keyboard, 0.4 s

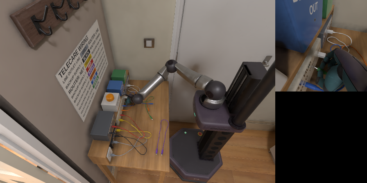R -162 1024 826, -54 84 0, 13 9 99, 0, tips 18 35 107, 19 54 108, 7 45 63, -10 43 56, -22 42 51. Base. Camera 1845, -5 73 68, 100 6 0

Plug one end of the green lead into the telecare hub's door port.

> a1 r6 thumb 1 0 0 index 0 1 0
